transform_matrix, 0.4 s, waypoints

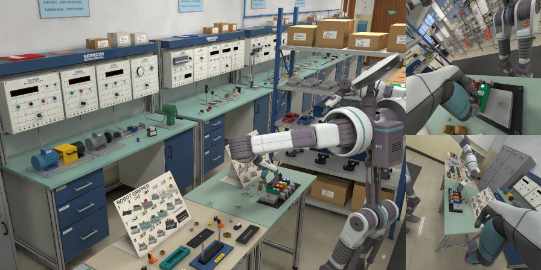R 598 -401 384, 0 0 -100, 17 99 0, 22, tips 24 29 133, 25 88 135, 9 54 92. L 492 211 91, -1 -4 -100, 36 93 -4, 16, tips 22 -38 153, 33 -77 155, 9 -71 155. Base. Camera -1105 1653 1169, 81 -49 -34, -52 -86 0
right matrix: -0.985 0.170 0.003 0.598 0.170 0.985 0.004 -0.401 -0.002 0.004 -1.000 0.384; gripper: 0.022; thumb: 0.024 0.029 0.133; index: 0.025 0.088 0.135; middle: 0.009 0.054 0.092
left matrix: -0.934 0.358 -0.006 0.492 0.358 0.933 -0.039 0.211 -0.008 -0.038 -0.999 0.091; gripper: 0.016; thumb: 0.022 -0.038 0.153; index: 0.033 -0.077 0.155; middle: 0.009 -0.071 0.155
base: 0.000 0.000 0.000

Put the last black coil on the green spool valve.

right thumb: 0.025 0.029 0.133
left matrix: -0.934 0.357 -0.006 0.493 0.357 0.933 -0.038 0.211 -0.008 -0.038 -0.999 0.091; gripper: 0.018; thumb: 0.022 -0.036 0.153; index: 0.034 -0.078 0.155; middle: 0.009 -0.072 0.155
